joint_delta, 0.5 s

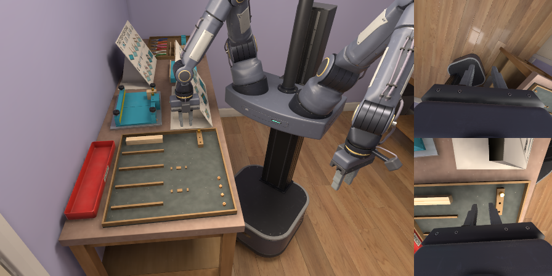R joints -38 49 -56 118 37 33 93, 395 -230 91, 0 0 -100, -76 65 0, 26. L joints 26 20 3 113 -29 42 -118, 378 371 141, 0 0 -100, 91 -42 0, 39. Torso joints 585. Base. Camera 1025 400 713, -61 -50 -62, -64 77 0

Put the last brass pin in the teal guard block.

R441479510598536438529500 L500501500499500500500500 B500500500
